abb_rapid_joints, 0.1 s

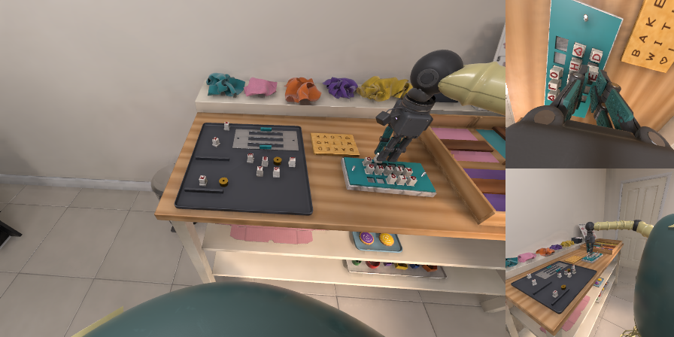R joints 107 45 80 108 102 88 -43, 706 -153 916, 0 0 -100, 97 26 0, 15. Torso joints 504. Camera 125 29 1352, 63 26 -73, 37 -93 0
MoveAbsJ [106.7,44.6,79.6,108.1,102.0,87.7,-42.9], vmax, fine, tool0;
g_MoveTo 15.0;
Set_torso [504.1];

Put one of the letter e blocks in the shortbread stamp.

MoveAbsJ [106.1,44.6,79.1,108.4,101.1,86.9,-42.8], vmax, fine, tool0;
g_MoveTo 8.4;
